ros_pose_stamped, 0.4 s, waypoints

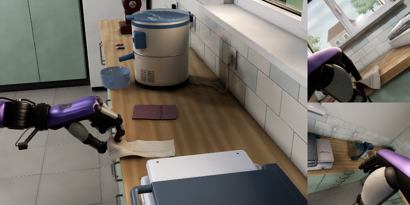R 657 94 1326, 0 0 -100, 100 0 0, 168, tips 26 -19 216, 37 182 218, 7 183 219, -22 184 213, -49 181 180. L 312 793 900, 53 46 -71, -54 -47 -70, 0, tips 30 -67 195, 33 -92 198, 12 -77 113, -18 -74 100, -38 -73 91. Camera 1119 -78 1556, -55 73 -40, 81 59 -3
right_pose: {position: {x: 0.6566, y: 0.0935, z: 1.3262}, orientation: {x: 0.707, y: 0.707, z: 0.000, w: 0.000}}
right_gripper: {position: 0.1680}
right_thumb: {thumb_x: 0.0262, thumb_y: -0.0185, thumb_z: 0.2162}
right_index: {index_x: 0.0369, index_y: 0.1824, index_z: 0.2183}
right_middle: {middle_x: 0.0069, middle_y: 0.1831, middle_z: 0.2193}
right_ring: {ring_x: -0.0219, ring_y: 0.1838, ring_z: 0.2128}
right_little: {little_x: -0.0491, little_y: 0.1807, little_z: 0.1800}
left_pose: {position: {x: 0.3119, y: 0.7932, z: 0.8999}, orientation: {x: -0.843, y: 0.382, z: -0.156, w: 0.346}}
left_gripper: {position: 0.0000}
left_thumb: {thumb_x: 0.0299, thumb_y: -0.0667, thumb_z: 0.1952}
left_index: {index_x: 0.0329, index_y: -0.0921, index_z: 0.1977}
left_middle: {middle_x: 0.0116, middle_y: -0.0774, middle_z: 0.1129}
left_ring: {ring_x: -0.0176, ring_y: -0.0745, ring_z: 0.1001}
left_little: {little_x: -0.0384, little_y: -0.0728, little_z: 0.0906}

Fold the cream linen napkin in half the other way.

right_pose: {position: {x: 0.6565, y: 0.0934, z: 1.3263}, orientation: {x: 0.707, y: 0.707, z: 0.000, w: 0.000}}
left_pose: {position: {x: 0.3118, y: 0.7928, z: 0.9005}, orientation: {x: -0.843, y: 0.380, z: -0.155, w: 0.346}}
left_gripper: {position: 0.0255}
left_thumb: {thumb_x: 0.0289, thumb_y: -0.0457, thumb_z: 0.1962}
left_index: {index_x: 0.0283, index_y: -0.1192, index_z: 0.1976}
left_middle: {middle_x: 0.0108, middle_y: -0.0765, middle_z: 0.1281}
left_ring: {ring_x: -0.0175, ring_y: -0.0703, ring_z: 0.1156}
left_little: {little_x: -0.0375, little_y: -0.0686, little_z: 0.1005}
